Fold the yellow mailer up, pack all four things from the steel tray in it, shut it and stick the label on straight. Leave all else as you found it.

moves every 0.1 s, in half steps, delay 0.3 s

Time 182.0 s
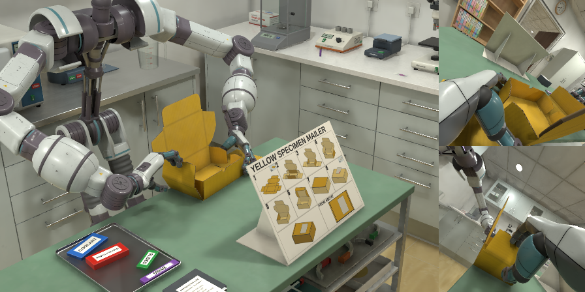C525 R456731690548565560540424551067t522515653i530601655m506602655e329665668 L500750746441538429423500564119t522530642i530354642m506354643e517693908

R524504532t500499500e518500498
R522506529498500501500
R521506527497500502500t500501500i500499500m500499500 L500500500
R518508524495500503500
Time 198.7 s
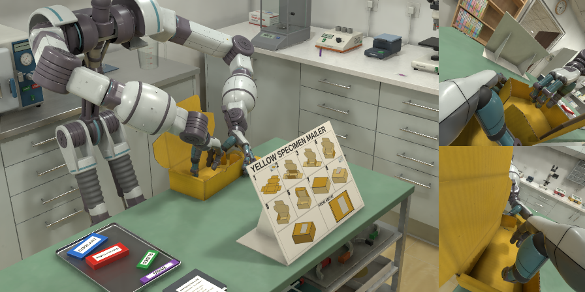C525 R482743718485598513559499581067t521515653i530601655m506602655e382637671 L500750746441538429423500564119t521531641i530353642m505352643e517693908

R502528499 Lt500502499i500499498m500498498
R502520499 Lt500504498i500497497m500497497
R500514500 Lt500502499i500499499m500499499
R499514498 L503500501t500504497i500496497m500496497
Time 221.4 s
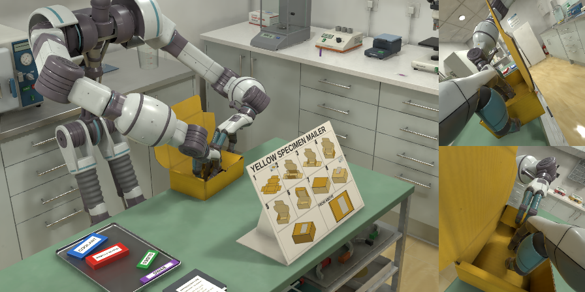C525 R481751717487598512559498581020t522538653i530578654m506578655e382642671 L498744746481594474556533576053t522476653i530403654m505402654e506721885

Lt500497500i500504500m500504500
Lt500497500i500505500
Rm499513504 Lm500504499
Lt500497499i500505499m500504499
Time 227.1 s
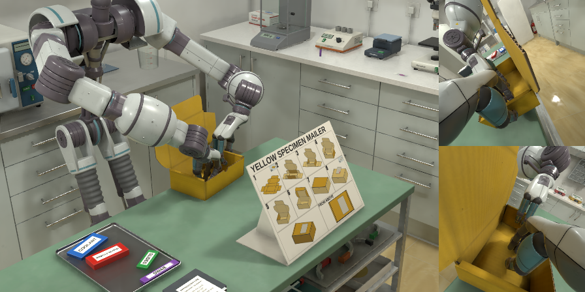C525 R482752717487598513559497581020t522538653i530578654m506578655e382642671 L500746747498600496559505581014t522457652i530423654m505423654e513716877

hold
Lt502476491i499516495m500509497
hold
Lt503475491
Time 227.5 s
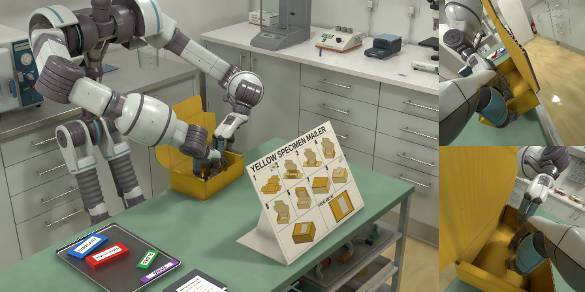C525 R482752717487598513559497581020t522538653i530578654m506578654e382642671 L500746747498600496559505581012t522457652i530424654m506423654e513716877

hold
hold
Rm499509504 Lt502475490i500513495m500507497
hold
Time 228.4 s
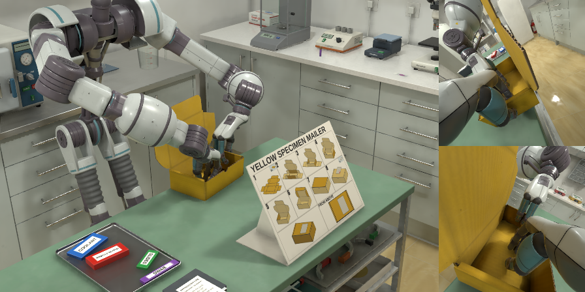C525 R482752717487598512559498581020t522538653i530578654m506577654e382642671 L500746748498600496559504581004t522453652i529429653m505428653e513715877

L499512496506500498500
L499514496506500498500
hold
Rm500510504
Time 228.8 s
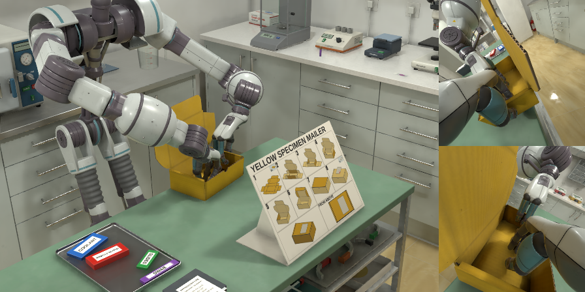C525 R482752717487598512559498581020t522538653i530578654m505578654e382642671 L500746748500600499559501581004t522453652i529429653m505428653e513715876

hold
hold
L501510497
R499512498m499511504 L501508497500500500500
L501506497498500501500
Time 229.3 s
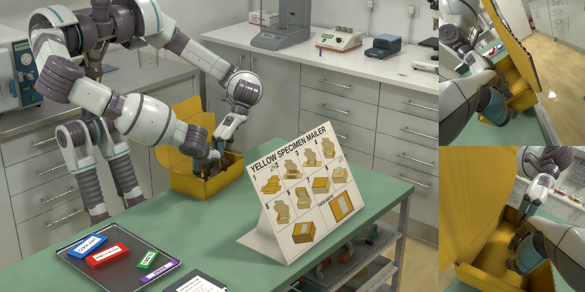C525 R482752717487598512559498581020t522538653i530578654m506578654e382642671 L500746748501600501559499581003t522453652i529429653m505428653e514715875

R500510500 L501504497
hold
hold
R503510498 L506504494500502500500
R504510495499502503500 L508504490
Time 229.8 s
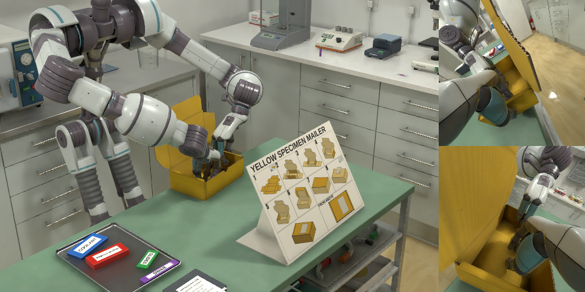C525 R482751717487598512559498581021t522538653i530578654m506579654e382642671 L500746748500600500559500581004t522453652i529429653m505428653e513715875

R509510492499504503500m500509504 L513504487500504500500
R511512491 L513504484
R514512488501504502500 L517504482500504500500
R516512487501506502500 L519504478501506502500
R514512486501506502500m499508503 L521504477500506500500
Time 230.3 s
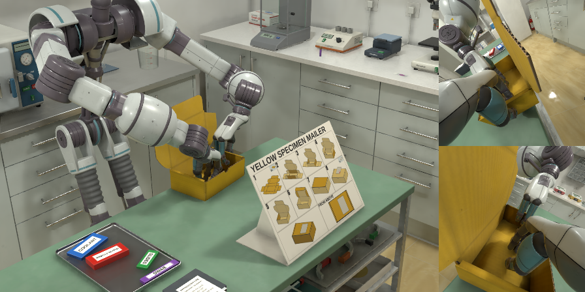C525 R482751716486598512560499580021t522538653i530578654m506580655e383642671 L502746746501600500560500580004t522453652i529429653m505428653e514714873

R514512486500506500500 L521504477500506500500t501476490i500512496m501507497
R516512484498506501500 L519504478500506500500
R516512484499506503500 L522504478500506500500
R516512484501506502500 L522504478500506500500
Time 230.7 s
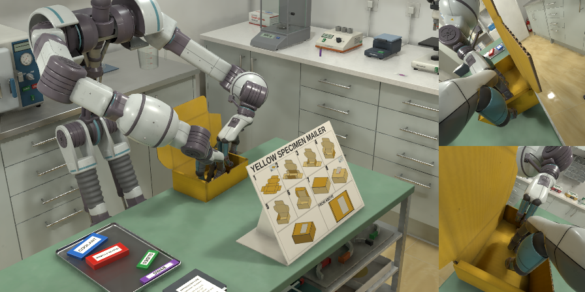C525 R485751713487598513563498578021t522538653i530578654m506579655e384643672 L506746743500600500563500578004t522453652i529429653m505428653e515714868

R516512484501506502500 L522504478500506500500
R515510483500506500500m499507503 L521504477500504500500
R514510486498506501500 L519504478500504500500
R513510487 L517504482500504500500
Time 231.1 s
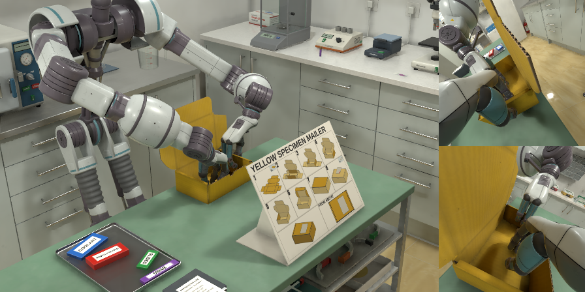C525 R488751711487598514566498575021t522538653i530578654m506579655e385643672 L510746739500600500566500575004t522453652i530429653m506428653e516713863

R513510487499504503500 L516504484500504500500
R512510489501504502500 L513504487500504500500
R509510492m499506503 L511504488
L506504491
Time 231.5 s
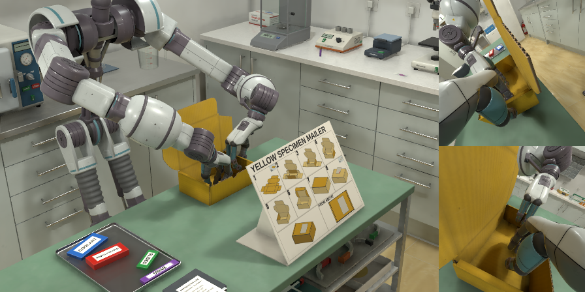C525 R491751708488598514568498573021t522538653i530578654m506579655e386644672 L513746736500600500569500573004t522453652i530429653m506428653e516712859

hold
hold
hold
Rm500506503 Lt500488496i500506498m500504498
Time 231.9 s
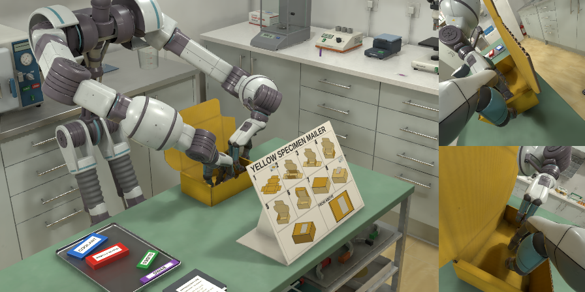C525 R492751707488598514569498572020t522538653i530578654m505579655e386644672 L515746734500600500570500572004t522453652i530429653m506428653e516712857

Lt501500500i500501500m500501500
Lt500501500i500499500m500499500
hold
L502502499t500500499i500499500m500498500
L502502499i500499500
Lt500504500i500495500m500495500
Lt499507501i500493501m500495501
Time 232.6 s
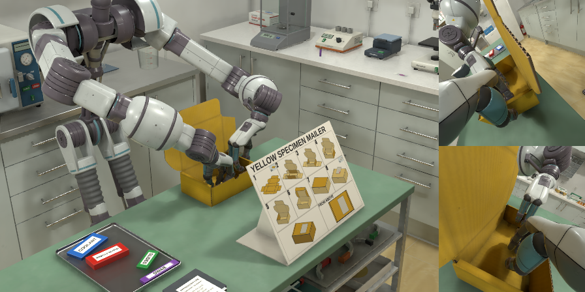C525 R492751707488598514569498572020t522538653i530578654m506579655e386644672 L515746734500600500570500572009t522456652i530428654m506426653e516712857

Lt499507501
Lt500504501m500498501
Lt500504500i500497500m500496500
Rm499505502 L502500499t500507500i500494500m500493500
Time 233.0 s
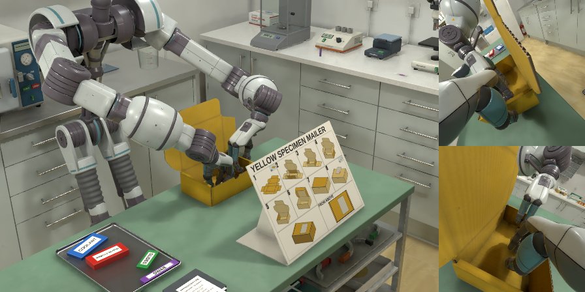C525 R492751707488598514569498572020t522538653i530578654m506579655e386644672 L515746734500600500570500572020t521462652i530421654m506421654e516712857

L502496499t500503500i500497500m500497500
L502492499t500505500i500496500m500496500
L500490500
L500490500t500506500i500494500m500494500
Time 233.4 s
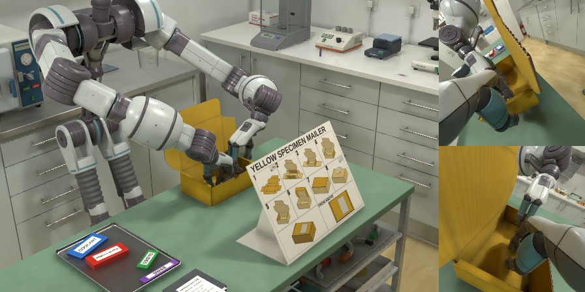C525 R492751707488598514569498572020t522538653i530578654m506579655e386644672 L515745734500600500570500572031t521468653i530416655m506416654e516712857

Rm500505503 L502492499i500495500
hold
hold
hold
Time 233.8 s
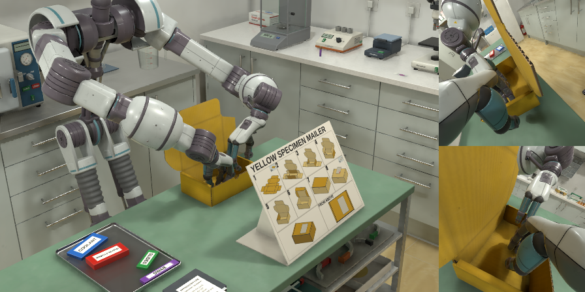C525 R492751707488598514569498572020t522538653i530578654m506579655e386644672 L515743734500600500570500572042t521473653i530411655m506410654e517711857

hold
R501498497t500498500i500502500m500507502 L502492499
R501486497m500508502 L503482498
R502468496t500495500i500504500m500510501e500470500 L503466498
R502452496t500498500i500501500m500500499 L502458499
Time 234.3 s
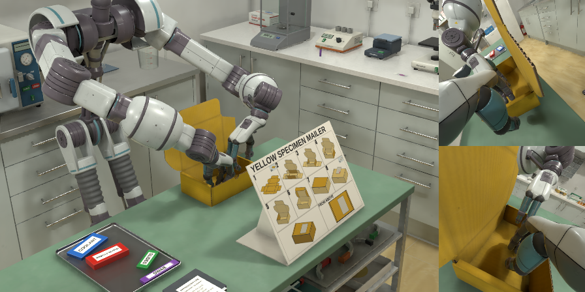C525 R492751706488598514569498572021t522537653i530579654m506579655e386644672 L515743734500600500570500572044t521474653i530410655m506410654e517711857

R501446497t500496500i500504500m500499498 L503452501
R497448495t500498500i500502500m500497498 L506454501
R493448490t500496500i500505500m500501499 L506460506
R493446486t500498500i500502500m500501500 L508468509
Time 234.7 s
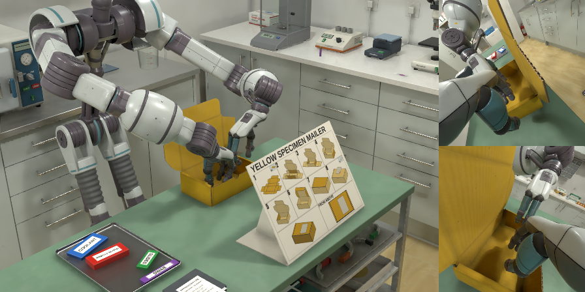C525 R492743706488598514569498572030t521534653i530582654m506585655e385637672 L516735733500600500570500572044t521474653i530410655m506410654e519708856

R493448483t500496500i500504500m500504500 L513470513499498503500
R489452481t500498500i500501500m500502500 L518472519498498504500
R481458472500504500500t500496500i500504500m500504500 L524474525498498504500
R472462461498506501500t500498500i500501500m500501500 L526474528497498502500e510484529
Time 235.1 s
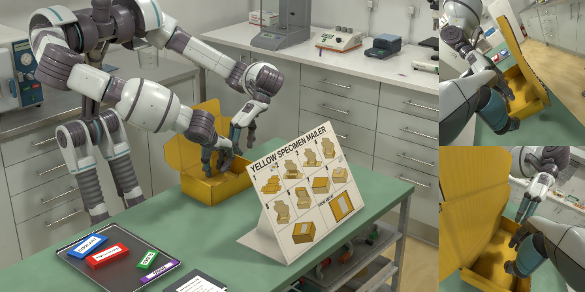C525 R491732703488598514570498572036t521530653i530586654m506586654e382631671 L517727735500600500569501572044t521474653i530410655m506410654e521705856

R458466448497506499500t500496500i500504500m500504500 L525474527497498502500
R450468442497506499500t500498500i500501500m500501500 L522476526497496502500
R441472433496508498500t500495500i500504500m500504500 L523478528498492504500
R438474428496508498500t500498500i500501500m500501500 L526476528499488503500
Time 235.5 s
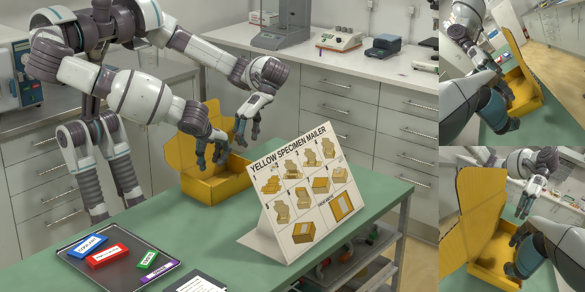C525 R486724696488598513572499570043t521527653i530589654m506590654e374626670 L522721740498600497568504573044t521474653i530410655m506410654e523703861

R438478428497508499500t500496500i500504500m500504500 L528474534498486501500
R440480432496508501500t501499500i500502500m500501500 L526472538498486501500
R441486433496510501500t501496500i500504500m500504500 L526474543498484501500
R440490432497512499500t500499500i500501500m500501500e437492499 L526476545498482501500
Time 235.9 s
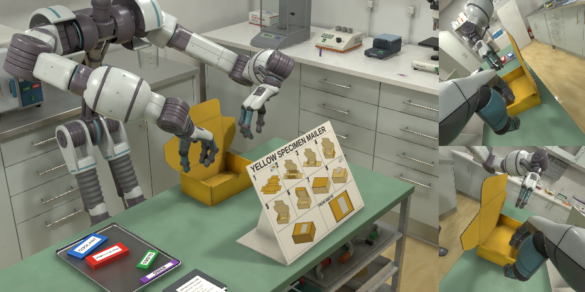C525 R474718682491599511575499566050t521523653i530593654m506593654e359623668 L527716746496600495563506578044t521474653i530410655m506410654e523701868

R436492430497512499500t500497500i500503500m500503500e432498499 L524478544498482501500
R436490430496512498500i500501500m500501500e425516499 L521478539498484501500
R438496436496512498500t500497500i500502500m500502500e427524498 L518484534501484502500
R446496440496512498500 L517482529501484502500
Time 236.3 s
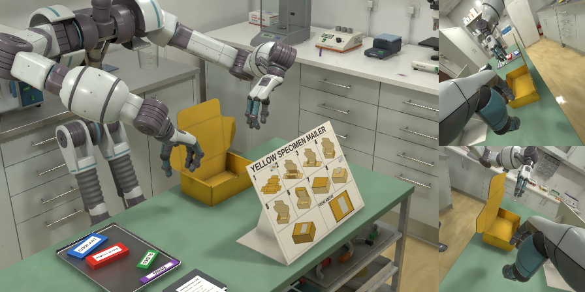C525 R460715666493599509581500559056t521520653i530596654m506597655e345622667 L533710756497600493552508585044t521474653i530410655m506410654e524698879

R458498456497510499500t500498500i500502500m500502500 L512490521498488501500
R473496470497508499500 L510492515498490501500
R488498486
Ri500501500
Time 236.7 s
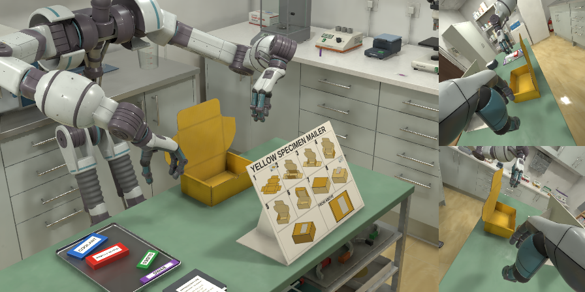C525 R450715656495600508585500553060t521518653i530598654m506598655e332626667 L536707761496600492544508590044t521474653i530410655m506410654e523696886

L502500499
hold
hold
hold
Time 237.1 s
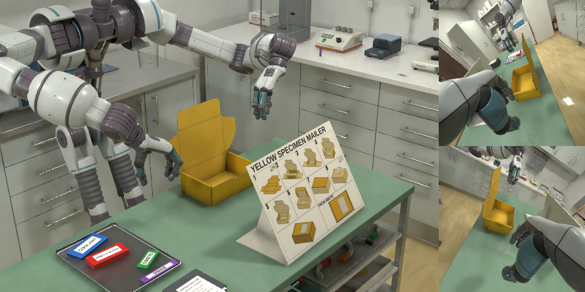C525 R449714654495600507586500551062t521517653i530599654m506599655e330626667 L536707762496600492541509591044t521474653i530410655m506410654e523696888

hold
R500500500 L498500501
hold
L498500501
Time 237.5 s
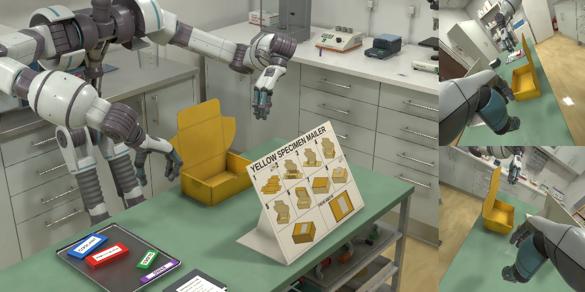C525 R449714654495600507586500551062t521517653i530599654m506599655e330626667 L536707762496600492541509591044t521474653i530410655m506410654e523695888

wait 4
R504498499501502497500
R510494501502504492500
R520490501503504486500e491504501
R527486501506506479500e491504501
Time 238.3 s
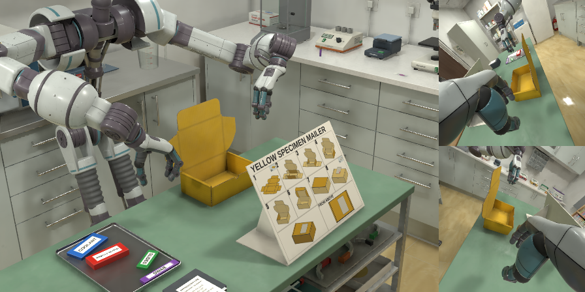C525 R449714654496600507586500551062t521517653i530599654m506599655e330626667 L536707762496600492541509591044t521474653i530410655m506410654e523695888

R535480498507510474500e488506501
R539476493506514469500e481512501
R543470486507518467500e479514502
R544462476504522463500e475514502
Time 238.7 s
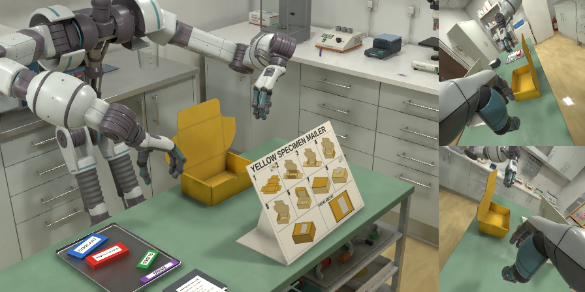C525 R454712654506599510587490548062t521517653i530599654m506599655e328626668 L536707762496600492541509591044t521474653i530410655m506410654e523695888

R542458465503526462500e473516503
R537462454503532462500e471522503
R531454438502538463500e466520503
R519462425502544467500e464522504
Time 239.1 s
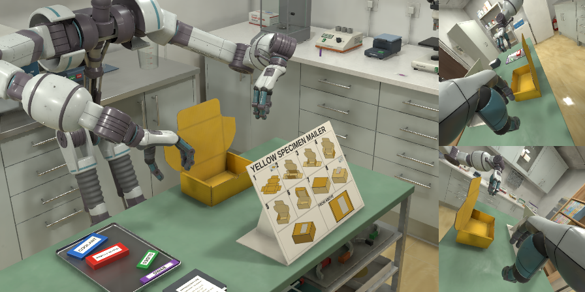C525 R464705651530595511588468536062t521517653i530599654m506599655e324629668 L536707762496600492541509591044t521474653i530410655m506410654e523695888

R506470415500548471500e463524506
R492470402499552477500e461520509
R473490398500556486500e462524508
R456504397503556493500e461526509
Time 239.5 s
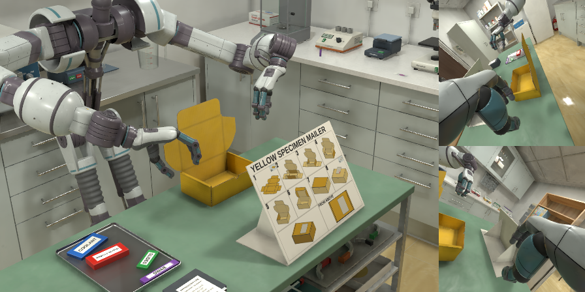C525 R470697638553585501584448511062t521517653i530599654m506599655e318632669 L536708762496600493541509591044t521474653i530410655m506410654e523696888

R440522403506556501500e461524509
R428530411507554507500e461522509
R416546424511550517500e462522511
R408556438514546522500e462522511
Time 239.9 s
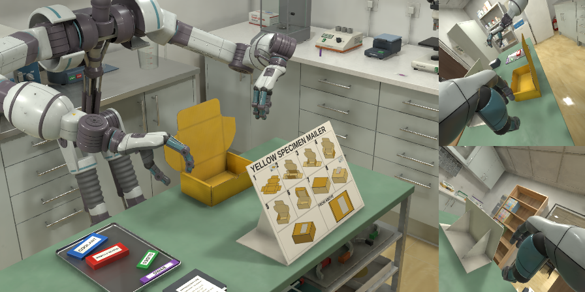C525 R464695617556581482578441480062t521517653i530599654m506599655e311635671 L536707762496600492541509591044t521474653i530410655m506410654e523695888

R406556457517540525500e465514512
R402570476521534527500e469516511
R410560491522528529500e469512511
R413556503523524528500e473506511
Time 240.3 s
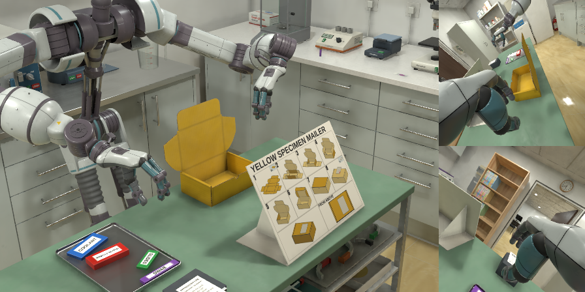C525 R447704601539588473572452450062t521517653i530599654m506599655e304639672 L536706762496600492541509591044t521474653i530410655m506410654e523696888

R419564516523518528500e479510509
R431544519523514523500e479504509
R442536524522508522500e486502507
R450540526519506518500
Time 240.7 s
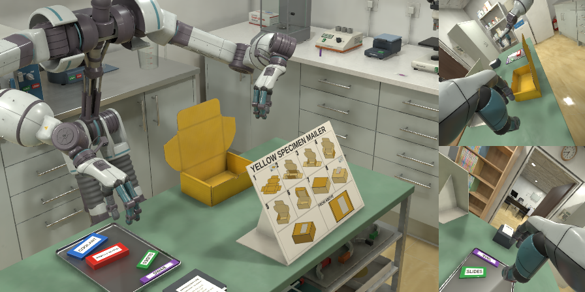C525 R427718601517597483568476431062t521517653i530599654m506599655e299641675 L536708762496600493541508591044t521474653i530410655m506410654e523696888

R463520520514504514500
R472514516512502511500
R483510511
R493502504
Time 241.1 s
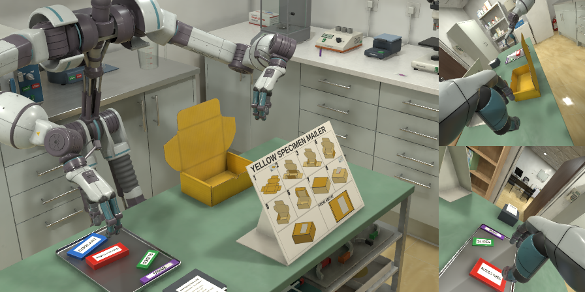C525 R416725606504600495566494425062t521517653i530599654m506599655e296642676 L536707762496600492541509591044t521474653i530410655m506410654e523695888

R498500501501500502500
hold
hold
hold
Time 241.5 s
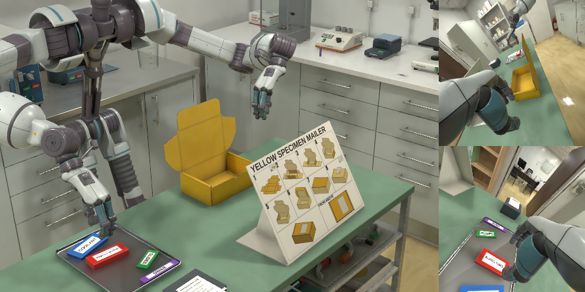C525 R412727608500600500565500424062t521517653i530599654m506599655e295642677 L536707762496600492541509591044t521474653i530410655m506410654e523695888

R500514500
R500532500500502500500i500499500
R497556499
R496568498t500501500
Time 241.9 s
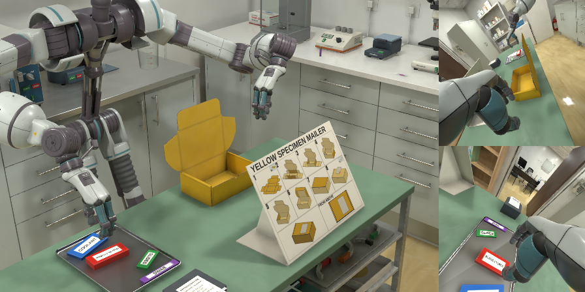C525 R412727608500600500565500424062t521517653i530599654m506599655e295642676 L536707762496600492541509591044t521474653i530410655m506410654e523695888

R496570498m500499500
R497562499
R500550500
R500540500e513506494
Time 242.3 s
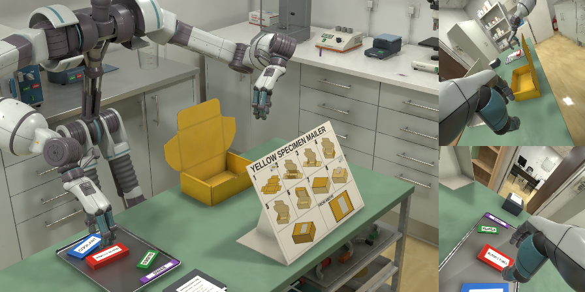C525 R412738608499600500565501424061t521517653i530599654m506599655e298645675 L536707762496600492541509591044t521474653i530410655m506410654e523695888

R500532500e511502495
R500528500
R500520500
R500516500
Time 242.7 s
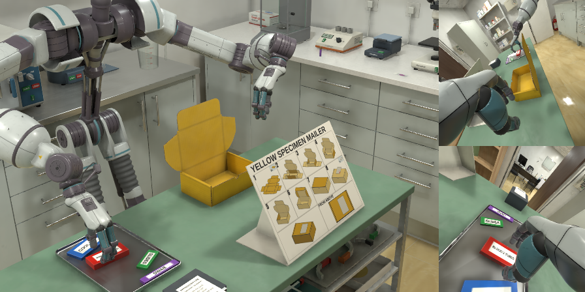C525 R412748608500600500565500424061t521518653i530598654m506598655e301647674 L536707762496600492541509591044t521474653i530410655m506410654e523695888

hold
hold
hold
Rt500503500i500497500m500496500
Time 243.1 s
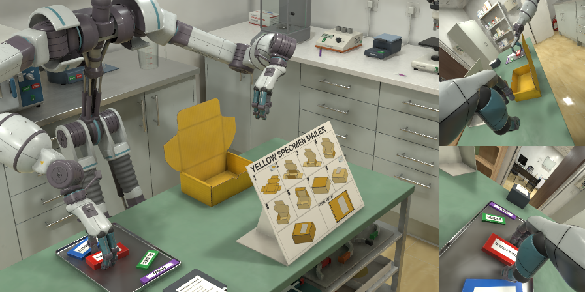C525 R412752608500600500565500424060t521518653i530598654m506598654e302648674 L536707762496600492541509591044t521474653i530410655m506410654e523695888

Rt500505500i500495500m500495500
Rm500495500
Rt500504500i500495500m500495500
Rt500504500i500495500m500495500
Ri500495500m500495500
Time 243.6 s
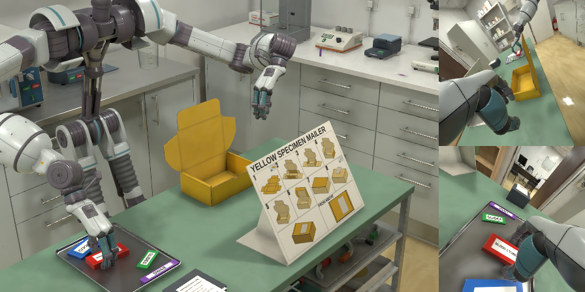C525 R412752608500600500565500424054t521521653i530595654m506594654e302648674 L536707762496600492541509591044t521474653i530410655m506410654e523695888

Rt500499500i500495500m500501500
Rt500501500i500499500m500499500
Rt500507499i500497499m500497499
Rt501513498i500494499m500495499
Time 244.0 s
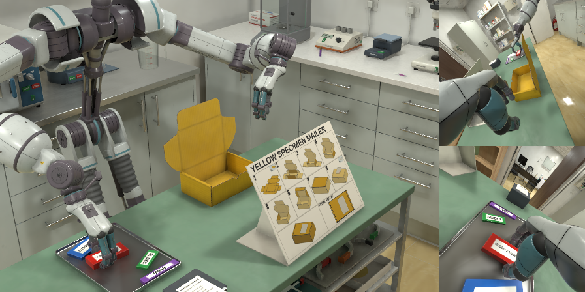C525 R412752608500600500565500424049t521522653i530590655m506591655e302648674 L536707762496600492541509591044t521474653i530410655m506410654e523695888

Rt501515498i500492499m500495499
hold
R500494500t501515498i500491499m500494499
R500482500i500491498m500494498
R500464500
R500452500
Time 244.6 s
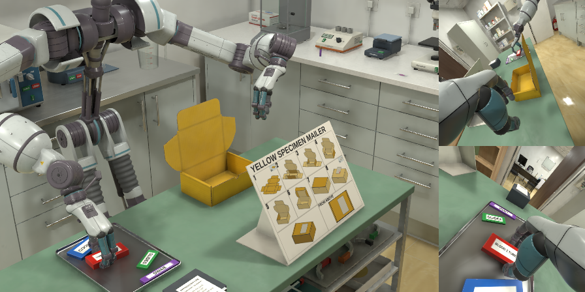C525 R412752608500600500565500424045t522524653i530590655m506590655e301648674 L536707762496600492541509591044t521474653i530410655m506410654e523695888

R500448500
R500450500
R505456504500492500500
R511460509500484500500
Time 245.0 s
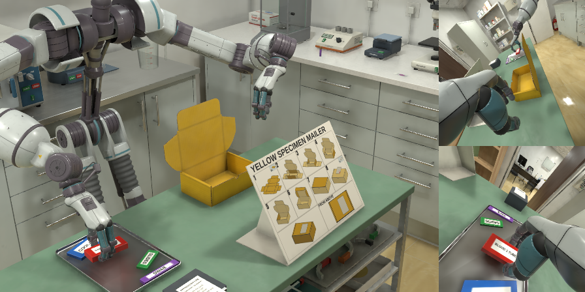C525 R411743608500600500565500424045t522524653i530589654m506589654e299646675 L536707762496600492541509591044t521474653i530410655m506410654e523695888

R518462519500478500500
R522462529502474499500
R527462537502470499500e500484500
R532464541500466500500
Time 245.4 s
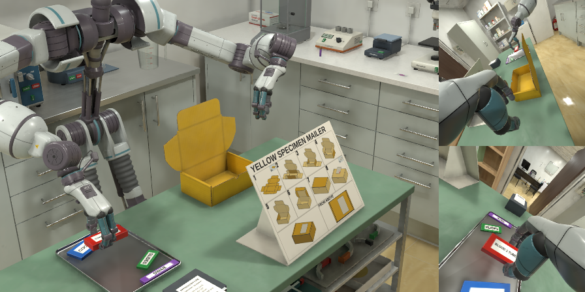C525 R413735610500600500571500430045t522524653i530589654m505589654e296644676 L536707762496600492541509591044t521474653i530410655m506410654e523695888

R538468547500466500500
R540474550503466501500
R542478552503466501500
R543482550502466499500
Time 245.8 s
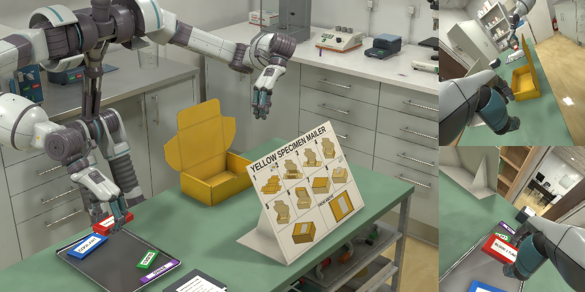C525 R421727619500600499587500450045t522524653i530589654m505589654e297642676 L536707762496600492541509591044t521474653i530410655m506410654e523695888

R542490549502464499500
R542492549503464501500e528496488
R543494550503464501500e533494488
R545496554503462501500e536498486
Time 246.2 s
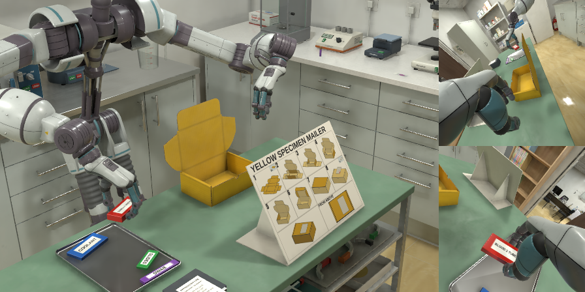C525 R428724628500600500595500470045t522524653i530589654m505589654e300642674 L536707762496600492541509591044t521474653i530410655m506410654e523695888

R549494556503462501500e540502485
R552498559503460501500e545506484
R554490560502462499500e549504487
R553494561503462501500e553504486
